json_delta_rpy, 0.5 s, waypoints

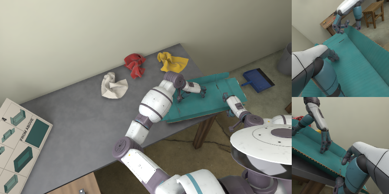R 574 -249 776, 46 -4 -89, 89 -7 46, 26, tips 23 26 134, 25 89 135, 8 55 93. L 692 -82 756, 1 -2 -100, 3 100 -2, 119, tips 21 21 148, 30 -135 150, 8 -138 149. Base. Camera 47 354 2007, 51 -12 -85, -29 -96 -4

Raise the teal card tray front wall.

{"right": {"position": {"x": 23.9, "y": -1.8, "z": 11.5}, "rotation": {"roll": 0.3, "pitch": 7.2, "yaw": 0.0}, "grip": 0.08, "thumb": {"thumb_x": 2.0, "thumb_y": 5.0, "thumb_z": -2.9}, "index": {"index_x": -0.1, "index_y": -0.4, "index_z": 0.0}, "middle": {"middle_x": 0.0, "middle_y": 0.0, "middle_z": 0.1}}, "left": {"position": {"x": -0.1, "y": 2.4, "z": -17.0}, "rotation": {"roll": 1.2, "pitch": 0.7, "yaw": 0.4}, "thumb": {"thumb_x": 0.2, "thumb_y": -2.9, "thumb_z": 0.7}, "index": {"index_x": 0.1, "index_y": 0.7, "index_z": -0.1}, "middle": {"middle_x": -2.3, "middle_y": 2.1, "middle_z": 1.4}}}
